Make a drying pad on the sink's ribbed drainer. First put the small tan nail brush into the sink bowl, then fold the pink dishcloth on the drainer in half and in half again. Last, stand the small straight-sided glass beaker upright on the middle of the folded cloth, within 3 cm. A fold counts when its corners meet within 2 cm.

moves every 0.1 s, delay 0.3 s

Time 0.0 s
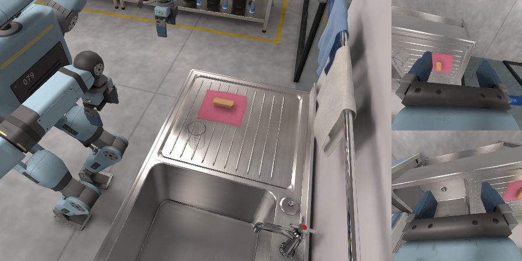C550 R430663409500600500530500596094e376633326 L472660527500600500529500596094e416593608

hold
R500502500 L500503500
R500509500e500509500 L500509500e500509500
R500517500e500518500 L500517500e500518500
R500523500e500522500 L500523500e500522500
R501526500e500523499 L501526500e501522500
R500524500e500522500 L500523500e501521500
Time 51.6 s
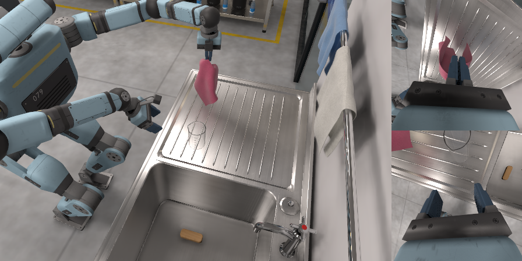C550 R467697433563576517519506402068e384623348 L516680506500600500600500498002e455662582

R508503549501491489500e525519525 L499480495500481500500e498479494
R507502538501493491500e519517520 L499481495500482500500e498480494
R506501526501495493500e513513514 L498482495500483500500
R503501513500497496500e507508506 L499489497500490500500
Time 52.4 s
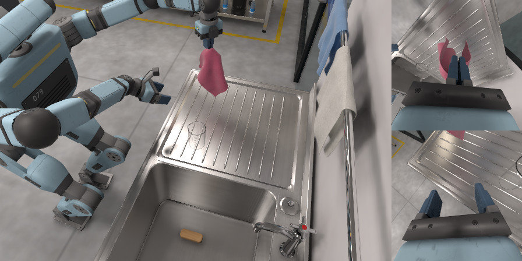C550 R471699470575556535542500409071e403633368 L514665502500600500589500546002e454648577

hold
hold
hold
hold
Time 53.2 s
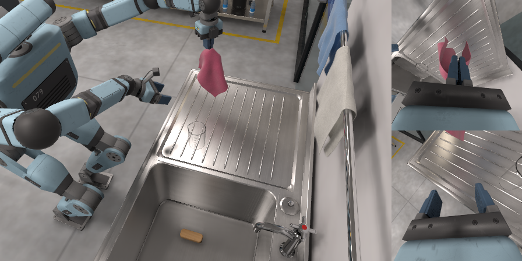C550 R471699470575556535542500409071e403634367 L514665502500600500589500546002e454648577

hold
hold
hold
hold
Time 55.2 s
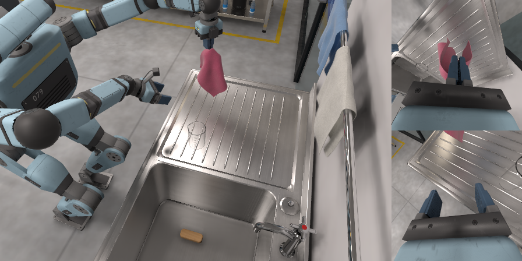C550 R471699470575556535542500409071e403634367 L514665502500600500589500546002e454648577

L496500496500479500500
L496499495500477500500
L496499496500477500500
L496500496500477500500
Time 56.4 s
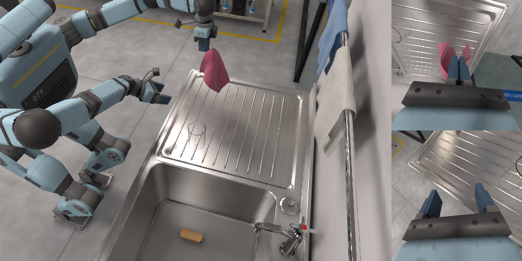C550 R471699470575556535542500409071e403634367 L510665498500600500525500597002e454647576

L495499496500477500500
L495500496500477500500
L496500496500478500500
L498500497500487500500
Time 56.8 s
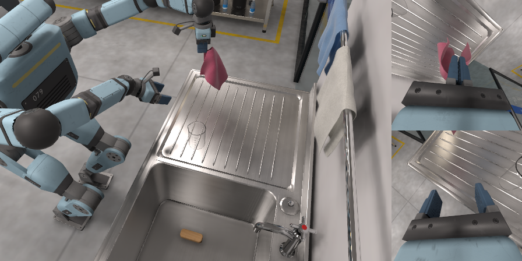C550 R471699470575556535542500409071e403634367 L508665496500600500489500599002e454646576

L499500499500496500500
L500500500
hold
hold
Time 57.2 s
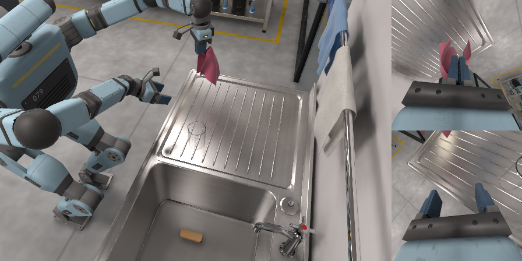C550 R471699470575556535542500409071e403634367 L507665494500600500465500594002e454646575

hold
hold
hold
hold
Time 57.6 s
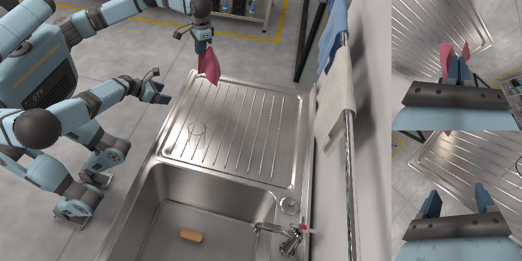C550 R471699470575556535542500409071e403634367 L507665494500600500465500594002e454646575

hold
hold
hold
hold
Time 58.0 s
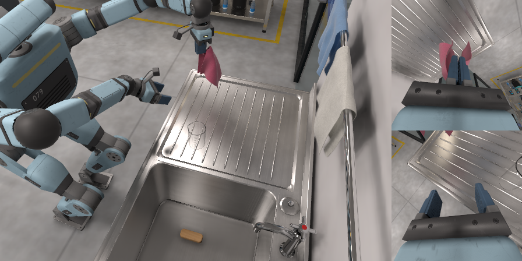C550 R471699470575556535542500409071e403634367 L507665494500600500465500594002e454646575

hold
hold
hold
hold
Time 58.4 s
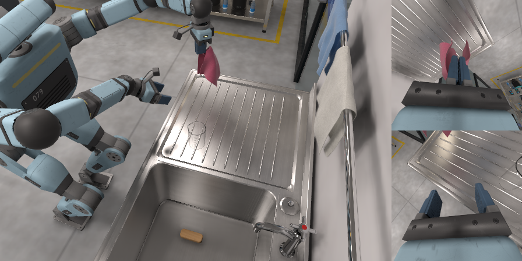C550 R471699470575556535542500409071e403634367 L507665494500600500465500594002e454646575

hold
hold
hold
hold
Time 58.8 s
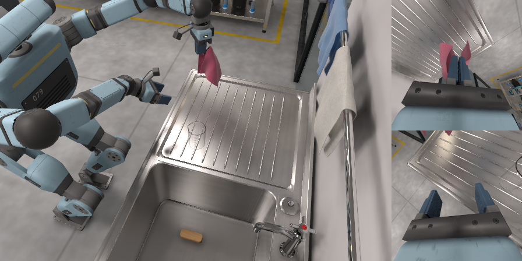C550 R471699470575556535542500409071e403634367 L507665494500600500465500594002e454646575

hold
hold
hold
hold
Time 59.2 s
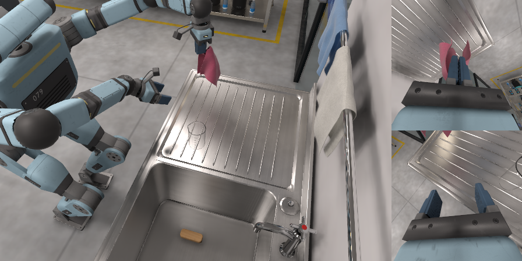C550 R471699470575556535542500409071e403634367 L507665494500600500465500594002e454646575

hold
hold
hold
hold
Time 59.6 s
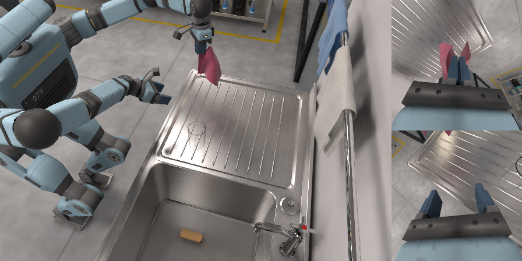C550 R471699470575556535542500409071e403634367 L507665494500600500465500594002e454646575

hold
hold
hold
hold
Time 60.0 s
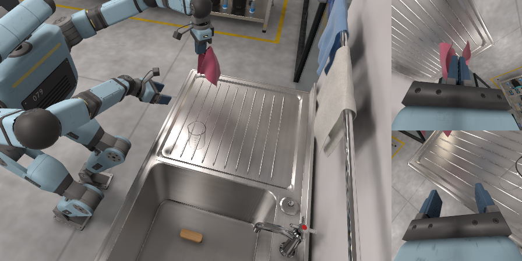C550 R471699470575556535542500409071e403634367 L507665494500600500465500594002e454646575

hold
hold
hold
hold
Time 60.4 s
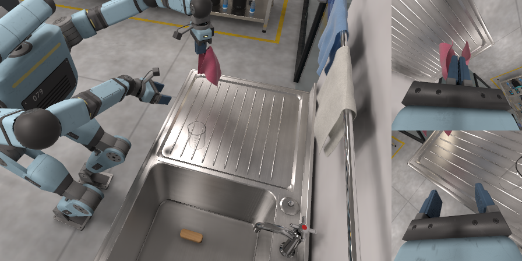C550 R471699470575556535542500409071e403634367 L507665494500600500465500594002e454646575

hold
hold
hold
hold
R510495506505503500496
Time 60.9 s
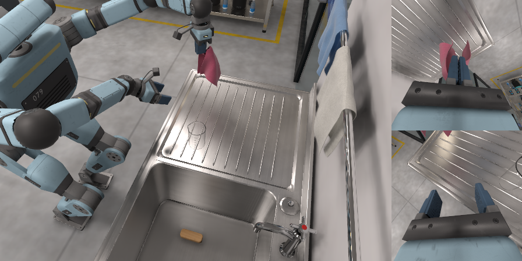C550 R471699470575556535542500409071e403634367 L507665494500600500465500594002e454646575

R521490512511505499493
R525488515513506498500e510520505
R526487515514507498496e511520509
R526486515514507498500e511523509
R526487515515507498496e511524510
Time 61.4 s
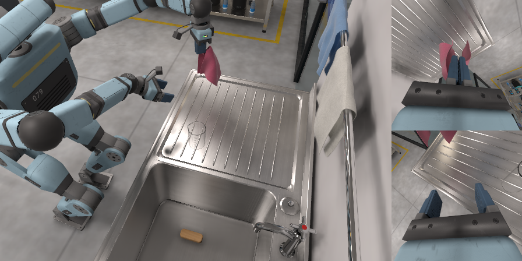C550 R476696472577553536538507408065e405638368 L507665494500600500465500594002e454646575

R527487515515507498500
R526486515514507498500
R522489514512506498500
R518491510510505498500e507514513
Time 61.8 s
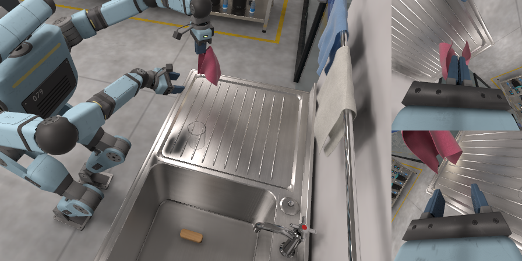C550 R488691479582542538529527408056e410647373 L507665494500600500465500594002e454646575

R510495505506503499500e503505507
Re501502502
hold
hold
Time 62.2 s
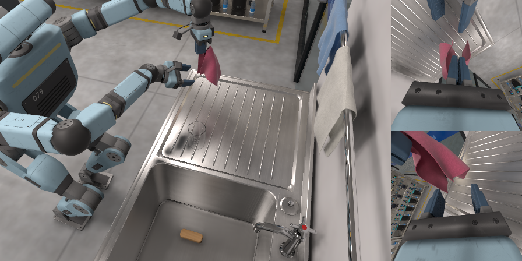C550 R498686485587533537521543412057e414656379 L507665494500600500465500594002e454646575

R500500501
R502500502
R510502506
R520504511
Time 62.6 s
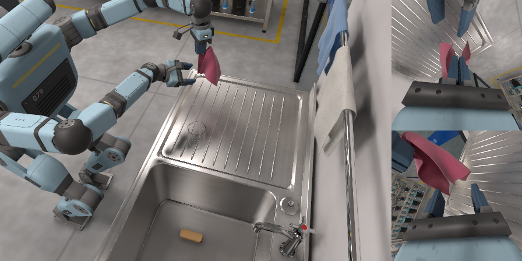C550 R499685485587532537520545413057e415656379 L507665494500600500465500594002e454646575

R524506512
R524506512
R521506510e505505521
R517506507e503503516
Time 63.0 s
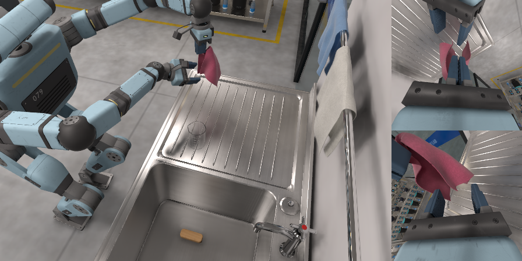C550 R505686489587533537520545413057e416658384 L507665494500600500465500594002e454646575

R510503504
hold
hold
R499500499500500500460
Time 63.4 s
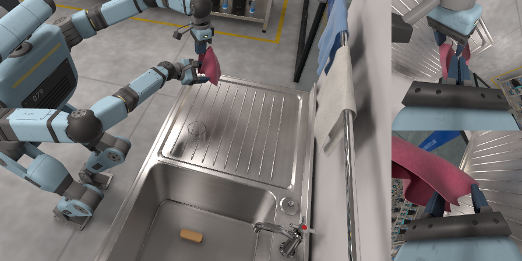C550 R513689492587533537520545413057e418660392 L507665494500600500465500594002e454646575

R500500500500500500460
R500500500500500500460
R500500500500500500469
hold
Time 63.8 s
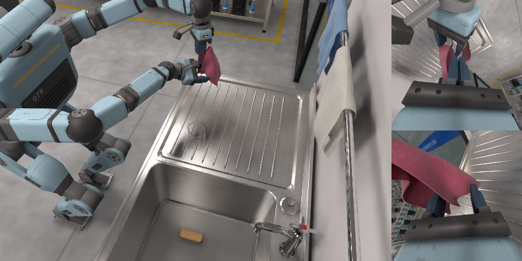C550 R513689493587533537520545413042e418660393 L507665494500600500465500594002e454646575

hold
hold
hold
hold
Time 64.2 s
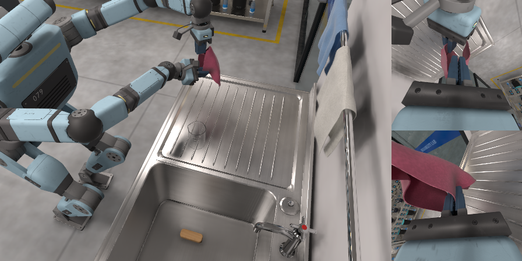C550 R514689493587533537520545413002e418660393 L507665494500600500465500594002e454646575

hold
hold
hold
hold
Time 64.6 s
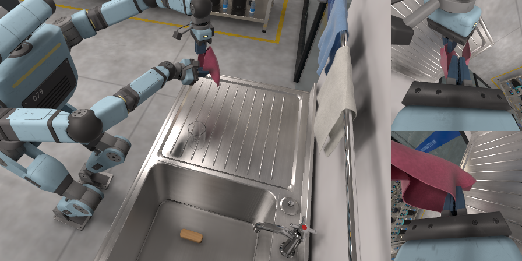C550 R514689493587533537520545413002e418660393 L507665494500600500465500594002e454646575

hold
hold
hold
hold
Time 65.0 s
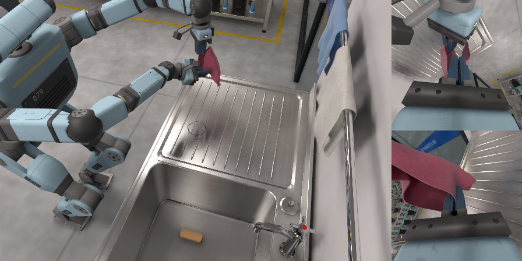C550 R514689493587533537520545413002e418660393 L507665494500600500465500594002e454646575

hold
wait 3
R496499494495500500500 L500502506499511498500e497500509
R492498488490499501500 L500505512498522496500e495503517
R490496487488499502500 L500505514498525495500
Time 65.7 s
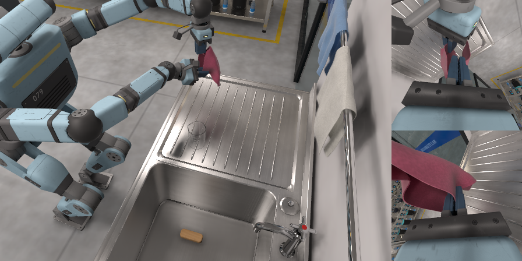C550 R514689493587533537520545413002e418660393 L507665494500600500465500594002e454646575

R491496488488500502500 L500505513498525494500
R492497487488500501500 L501506512498525494500
R492497489488499501500e494476499 L501506511498526495500
R493496491488499501500e493474502 L500505510498526495500
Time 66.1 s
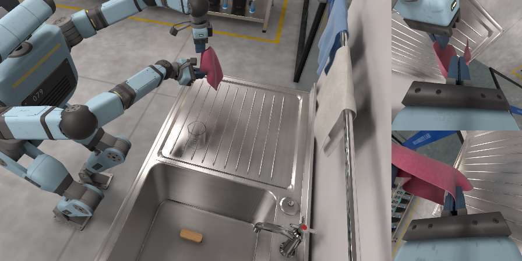C550 R510688488586539532521532407002e417653391 L507667499506600497496504600002e452647581

R493496493487498502500 L500505510498525495500
R493496494483495503500 L500505510498521495500
R494496494480492503500 L500505509497517495500e493506516
R494496494479490503500 L500505509497516495500e493505515
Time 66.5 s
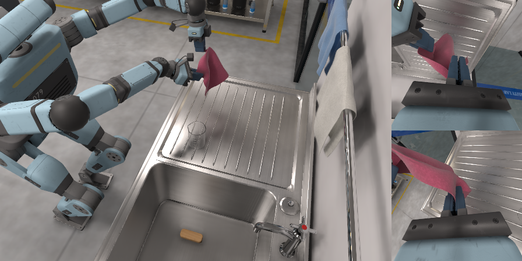C550 R507686483585545526522514403002e414643390 L507670504512599490535505593002e450651589

R493496495478489504500 L500505508497516494500
R494496495478489504500 L500505508497516495500
R494496495478490503500 L501505508497515495500
R494496495478490503500 L501505508497515495500
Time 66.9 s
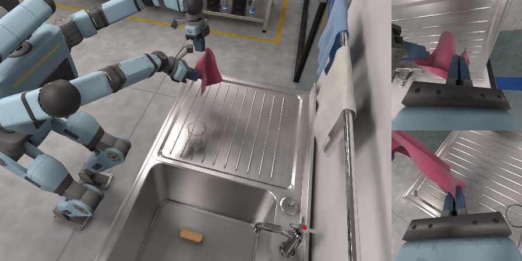C550 R504684481580557521534486407002e411632393 L507672508516597482561505579002e447655596

R494495495478489503500 L500505508497516495500
R495494496478489504500 L500505507497516495500
R495495496478490504500 L500506507498515495500
R495495497478490503500 L500506506497515495500
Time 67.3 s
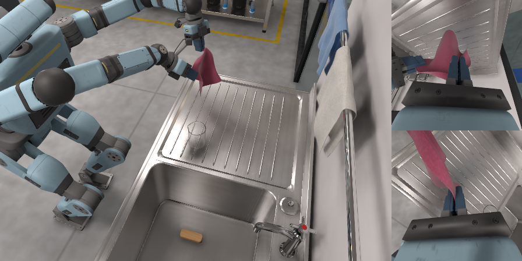C550 R501683479574566512550459424002e408625397 L507674511518595473579503562002e444659602

R496494498480490503500 L500505506497514495500e494504509
R498496498488494502500 L501502504498508497500
hold
hold
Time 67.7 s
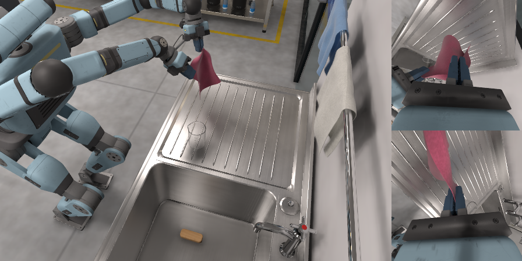C550 R499680478569573500563440450002e407622401 L506677513517592464592498540002e442663606

hold
hold
hold
R500500499
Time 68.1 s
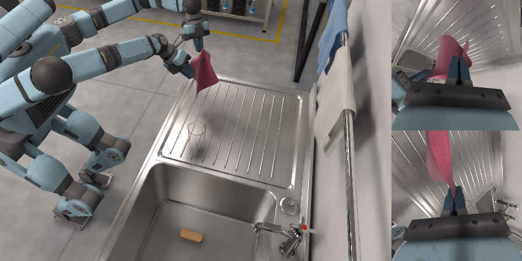C550 R499680477568573497565438456002e406621403 L506677514517591463593497536002e441663608

hold
hold
hold
hold
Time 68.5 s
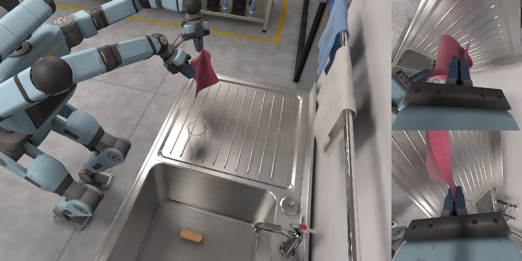C550 R499680477568573497565438456002e406621403 L506677514517591463593497536002e441663608

hold
hold
hold
hold
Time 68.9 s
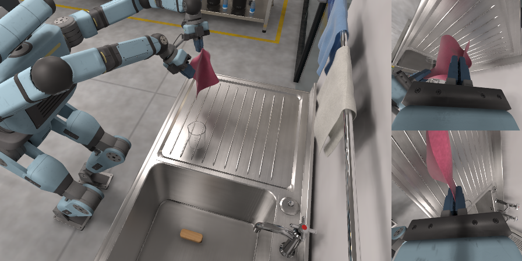C550 R499680477568573497565438456002e406621403 L506677514517591463593497536002e441663608

hold
hold
hold
hold
